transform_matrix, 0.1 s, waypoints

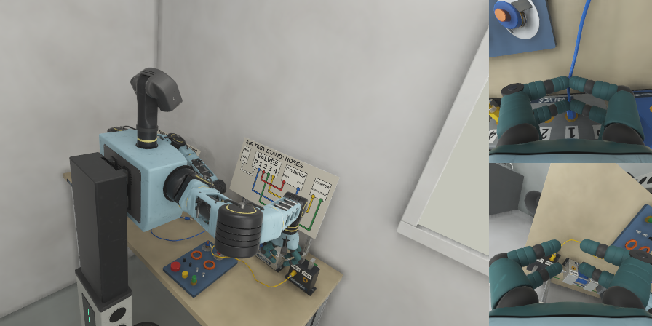R 268 -450 221, 0 0 -100, -50 87 0, 22, tips 19 -19 109, 19 19 109, -19 19 109, -19 -19 109. L 385 -31 46, 10 0 -100, 8 100 0, 0, tips 19 5 110, 19 -8 110, -19 -6 110, -19 6 109. Base. Camera -400 -767 856, 72 57 -39, 66 -73 15
right matrix: -0.868 -0.496 0.003 0.268 -0.496 0.868 -0.003 -0.450 -0.001 -0.004 -1.000 0.221; gripper: 0.022; thumb: 0.019 -0.019 0.109; index: 0.019 0.019 0.109; middle: -0.019 0.019 0.109; ring: -0.019 -0.019 0.109
left matrix: -0.992 0.075 0.097 0.385 0.075 0.997 -0.003 -0.031 -0.097 0.004 -0.995 0.046; gripper: 0.000; thumb: 0.019 0.005 0.110; index: 0.019 -0.008 0.110; middle: -0.019 -0.006 0.110; ring: -0.019 0.006 0.109
base: 0.000 0.000 0.000

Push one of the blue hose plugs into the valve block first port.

right matrix: -0.868 -0.496 0.001 0.270 -0.496 0.868 -0.004 -0.449 0.001 -0.003 -1.000 0.221; thumb: 0.019 -0.020 0.109; index: 0.019 0.020 0.109
left matrix: -0.994 0.066 0.085 0.384 0.066 0.998 -0.001 -0.030 -0.085 0.005 -0.996 0.046; thumb: 0.019 -0.002 0.105; index: 0.019 0.002 0.103; middle: -0.019 0.003 0.103; ring: -0.019 -0.003 0.103
